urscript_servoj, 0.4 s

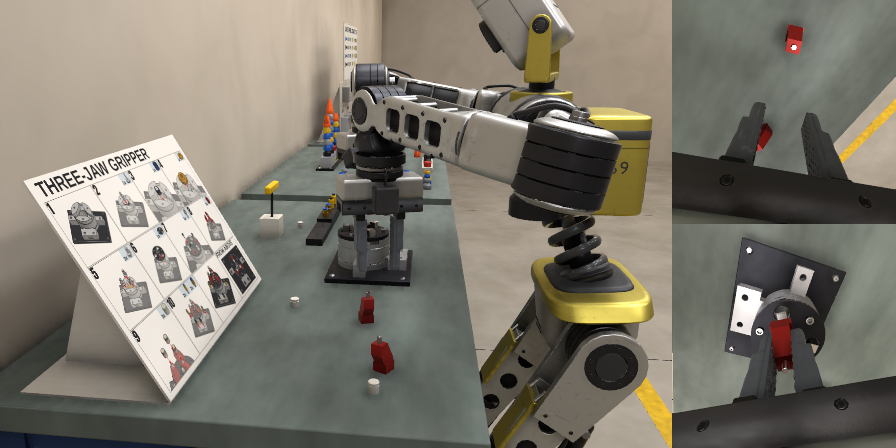R joints 100 14 -84 108 -78 95 -24, 332 12 1004, 0 -1 -100, 87 49 0, 15. L joints 116 82 -104 134 -79 96 -20, 296 300 980, 0 0 -100, -95 -30 0, 36. Torso joints 379. Base. Camera 242 1135 1257, 13 -96 -26, -99 -13 0
servoj([1.7436, 0.2427, -1.4710, 1.8868, -1.3642, 1.6566, -0.4223]) # right
rq_move(220) # right
servoj([2.0259, 1.4378, -1.8163, 2.3455, -1.3820, 1.6741, -0.3544]) # left
rq_move(172) # left
set_torso([0.379])
set_base([0.000, 0.000, 0.0000])

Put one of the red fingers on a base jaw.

servoj([1.7162, 0.2516, -1.4896, 1.9092, -1.3941, 1.6309, -0.4229]) # right
rq_move(255) # right
